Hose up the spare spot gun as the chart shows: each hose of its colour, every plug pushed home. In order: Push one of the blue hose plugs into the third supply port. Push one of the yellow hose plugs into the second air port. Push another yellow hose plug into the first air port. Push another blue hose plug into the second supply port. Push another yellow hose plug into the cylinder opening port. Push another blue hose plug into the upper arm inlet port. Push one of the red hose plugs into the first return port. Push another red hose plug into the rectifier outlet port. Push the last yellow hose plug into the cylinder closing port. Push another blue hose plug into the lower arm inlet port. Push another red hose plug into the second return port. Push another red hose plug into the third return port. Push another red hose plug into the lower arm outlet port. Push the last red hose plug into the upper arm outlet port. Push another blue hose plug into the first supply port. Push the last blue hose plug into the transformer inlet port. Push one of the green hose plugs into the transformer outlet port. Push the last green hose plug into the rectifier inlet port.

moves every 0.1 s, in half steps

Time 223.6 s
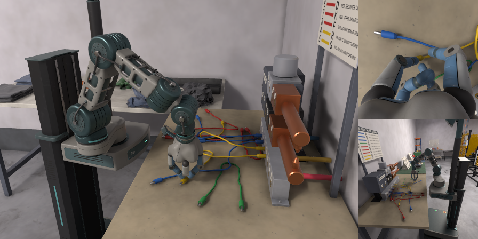C522 R503639473498597525600500504006t500489659i545500657m500513658r523500598e448536481

R534510497502440499500e552530484
R532514503502446499500e551522492
R528516503503454501500
R521514503503466501500
R514508502500478500500
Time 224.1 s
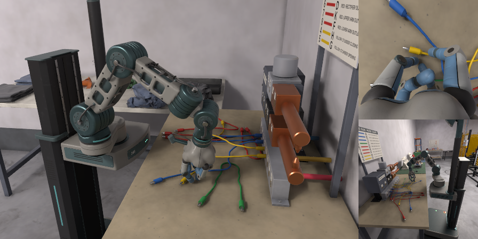C522 R510642473488596525590500543005t500489659i545500657m500513658r523500598e461542478

R507504501500490500500
hold
R500500500
hold
hold
Rt500489499i504500500m500508500
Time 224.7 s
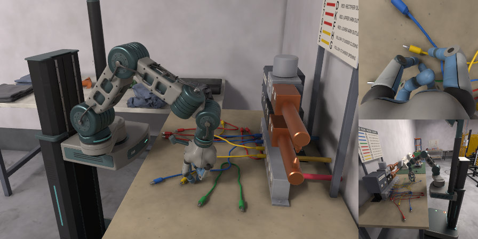C522 R511643473487596525588500547005t500489659i545500657m500513658r523500598e462543478

hold
Ri504500500
Rm500505499
hold
hold
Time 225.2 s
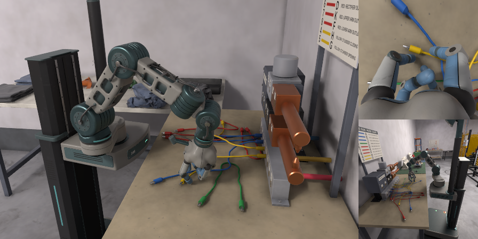C522 R511643473487596525588500547025t500478658i549500657m500522657r523500598e462543478

hold
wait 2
R500494500
R498486501500502500500
R496482500499516498500
R489480501497532499500
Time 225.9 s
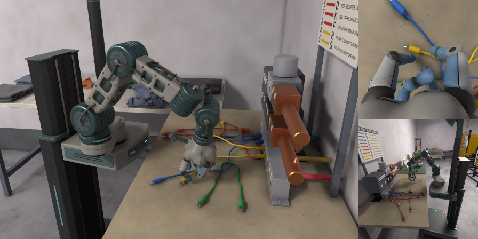C522 R510640473488596525590500543026t500478658i549500657m500522657r523500598e460542478

R480484500497554499500
R476490500497572499500
R472496502497582499500
R472498502497586499500
R472498502496582502500
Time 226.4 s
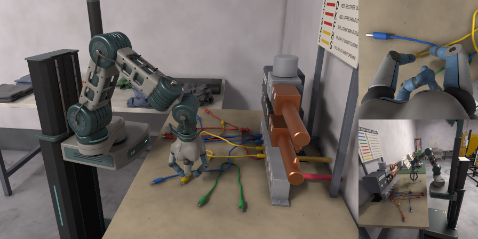C522 R505638474505597524598499480026t500478658i549500657m500522657r523500598e447535482

R475498503496574502500
R484498503498554501500
R489498501500534500500
R496500500500516500500
R498500501
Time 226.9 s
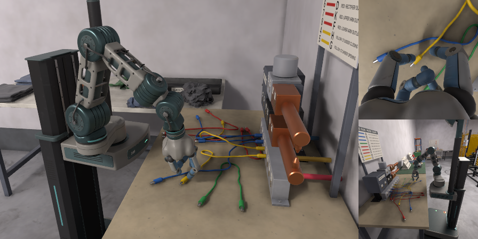C522 R501638474514597518580499440026t500478658i549500657m500522657r523500598e439532486

hold
hold
R500508500501504502500
R501514502501506502500
R501522502500508500500
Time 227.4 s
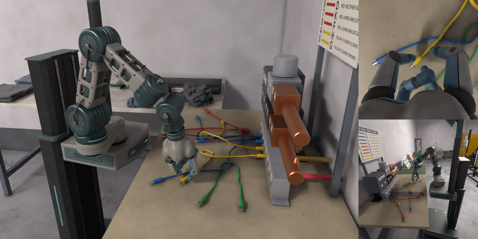C522 R501640474514597518578500437026t500478658i549500657m500522657r523500598e440532485

R501526502500508500500
R501522502e506510495
R501514502500502500500
R500506500
hold
Rt500498500
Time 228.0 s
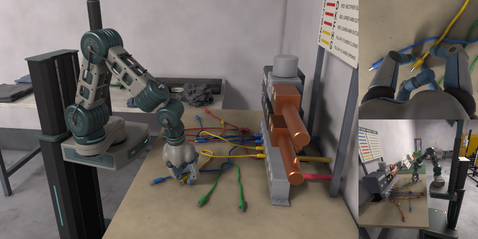C522 R501644474514597517576500435025t500478657i549500657m500522657r523500598e442533484

Rt500498500
Rt500497500m500500501
Rt500502500m500498500
R498502501
Rm500499500
hold
Rt500500501m500500501
Rm500501501
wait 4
R500502500
R500498500m500500501
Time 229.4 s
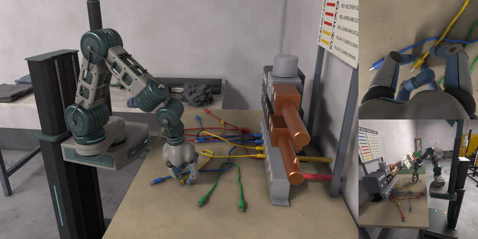C522 R501644475514597517576500435022t500480658i549500657m500521657r523500598e441533485

Rm500499500
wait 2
Rt500503501m500497500
hold
Rt500503501
Rt500503500m500497500
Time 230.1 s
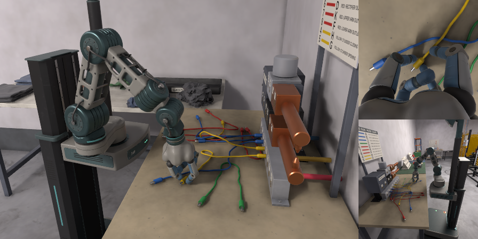C522 R501643475514597517576500435018t500482659i549500657m500518658r523500598e441533485

Rt500503500
R502502499t500503500
Rt500503500m500497500
Rt500503500
Rt500504500
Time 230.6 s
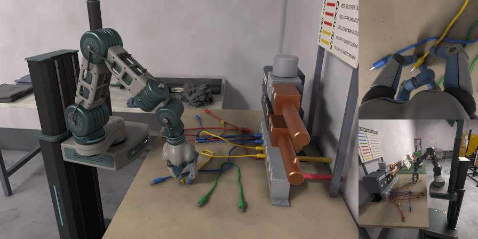C522 R501643475514597517576501435013t500484660i549500657m500516658r523500598e441533485

Rt500505499
Rt500507497m500497500
Rt500510495m500497500
Rt500510495m500497500
Rt500510495
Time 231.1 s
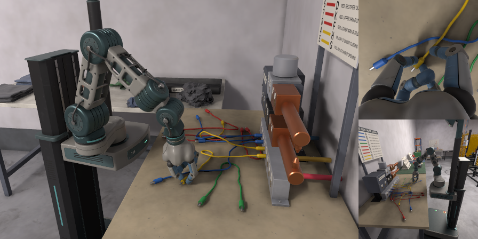C522 R501643474514597517576500435010t500488659i549500657m500517660r523500598e441533485

hold
Rt500510495m500497499
hold
hold
hold
